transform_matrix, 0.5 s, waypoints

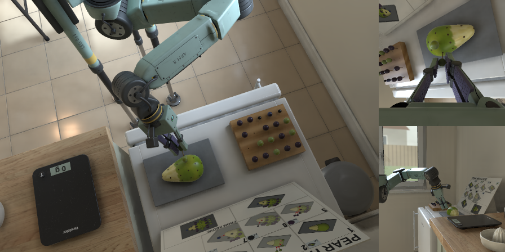R 651 -75 931, 48 11 -87, -51 -77 -38, 16. Base. Camera 861 -132 1699, -30 14 -94, 59 81 -6
matrix: 0.716 -0.509 0.477 0.651 -0.625 -0.773 0.113 -0.075 0.311 -0.379 -0.871 0.931; gripper: 0.016
base: 0.000 0.000 0.000

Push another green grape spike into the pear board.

matrix: 0.716 -0.509 0.478 0.658 -0.625 -0.773 0.113 -0.076 0.312 -0.379 -0.871 0.926; gripper: 0.012
